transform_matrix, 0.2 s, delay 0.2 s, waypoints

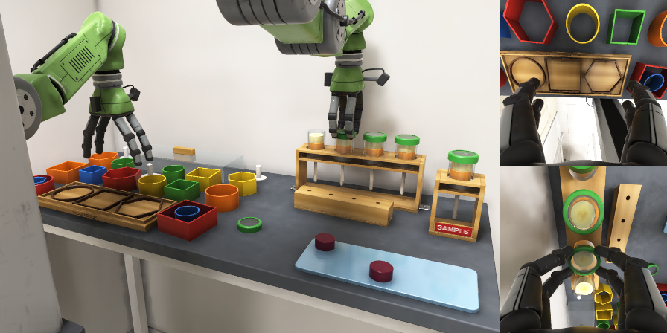R 682 -177 165, 1 0 -100, -100 0 -1, 29, tips 19 -21 146, 18 24 145, -18 25 146, -18 -24 145. L 393 263 137, 0 0 -100, 0 -100 0, 126, tips 18 74 147, 18 -74 147, -18 -74 147, -18 74 147. Base. Camera -251 -391 387, 85 43 -31, 44 -90 -2
right matrix: -0.001 -1.000 0.013 0.682 -1.000 0.001 -0.003 -0.177 0.003 -0.013 -1.000 0.165; gripper: 0.029; thumb: 0.019 -0.021 0.146; index: 0.018 0.024 0.145; middle: -0.018 0.025 0.146; ring: -0.018 -0.024 0.145
left matrix: 1.000 0.000 -0.002 0.393 0.000 -1.000 0.000 0.263 -0.002 0.000 -1.000 0.137; gripper: 0.126; thumb: 0.018 0.074 0.147; index: 0.018 -0.074 0.147; middle: -0.018 -0.074 0.147; ring: -0.018 0.074 0.147
base: 0.000 0.000 0.000

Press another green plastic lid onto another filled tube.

right matrix: -0.002 -1.000 0.006 0.681 -1.000 0.002 -0.001 -0.178 0.001 -0.006 -1.000 0.167; gripper: 0.015; thumb: 0.019 -0.001 0.137; index: 0.018 -0.007 0.132; middle: -0.018 -0.007 0.131; ring: -0.018 0.009 0.131
left matrix: 1.000 0.000 -0.001 0.393 0.000 -1.000 0.000 0.263 -0.001 0.000 -1.000 0.138
